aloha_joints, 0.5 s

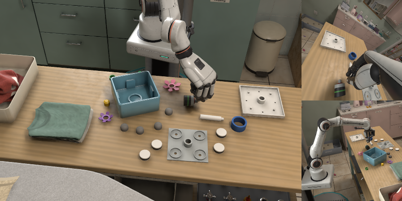R joints -25 20 89 18 59 -82, 582 368 83, 0 -3 -100, 27 96 -3, 0, tips 22 56 177, 34 74 178, 9 74 178, -14 57 94, -30 56 84. Torso joints 397. Camera 1607 500 1087, -66 -22 -72, -32 95 1
[-0.444, 0.348, 1.559, 0.317, 1.029, -1.434, 0.00, 0.022, 0.056, 0.177, 0.034, 0.074, 0.178, 0.009, 0.074, 0.178, -0.014, 0.057, 0.094, -0.030, 0.056, 0.084, 0.397]

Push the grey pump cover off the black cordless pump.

[-0.382, 0.426, 1.440, 0.245, 1.393, -1.920, 0.00, 0.022, 0.063, 0.174, 0.033, 0.069, 0.176, 0.009, 0.069, 0.175, -0.014, 0.057, 0.089, -0.029, 0.056, 0.080, 0.397]
